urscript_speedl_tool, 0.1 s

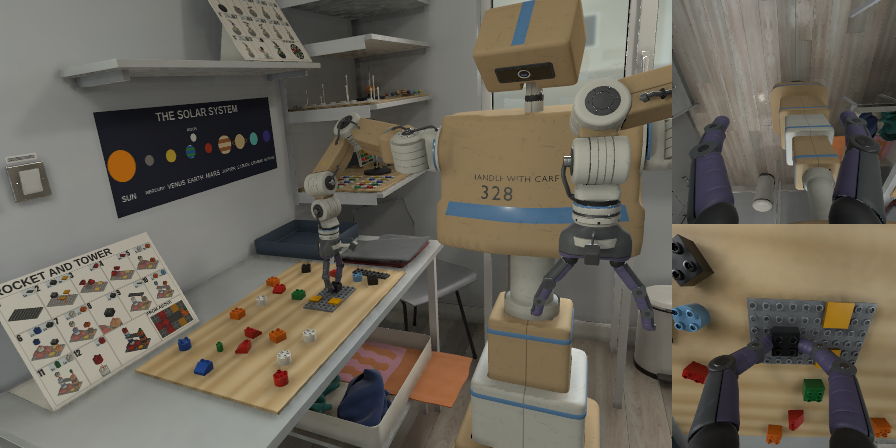R -58 547 1280, 1 100 -1, -45 -1 -89, 25, tips 0 -20 147, 0 22 147. L 354 358 630, 0 100 0, -88 0 48, 126, tips 0 75 146, 0 -74 147. Base. Camera 591, -3 27 96, 100 10 0

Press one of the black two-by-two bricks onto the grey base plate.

speedl(in_tool([-0.005, 0.004, 0.009, 0.00, 0.00, 0.00]), a=5) # right
rq_move(234) # right
set_thumb([0.000, 0.000, 0.000]) # right
set_index([0.000, 0.000, 0.000]) # right
speedl(in_tool([0.000, 0.000, 0.000, 0.00, 0.00, 0.00]), a=5) # left
rq_move(0) # left
set_thumb([0.000, 0.000, 0.000]) # left
set_index([0.000, 0.000, 0.000]) # left
set_base([0.000, 0.000, 0.00])
